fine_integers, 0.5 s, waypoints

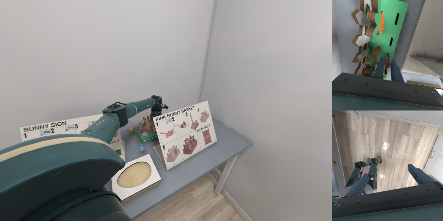R 274 -395 418, 0 0 -100, 0 -100 0, 110. L 534 528 89, 0 -1 -100, -36 -93 1, 18. Base. Head 41 30. Camera 97 60 591, 65 57 -50, 66 -75 0
27439,-39474,41809,31416,0,2,11000,53433,52766,8889,30839,-5675,-7,1785,0,0,0,7215,5211

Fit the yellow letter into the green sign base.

27415,-39459,41782,31415,4,6,11000,53353,52821,13251,30839,-5683,-11,1785,-3,0,-1,7192,5207
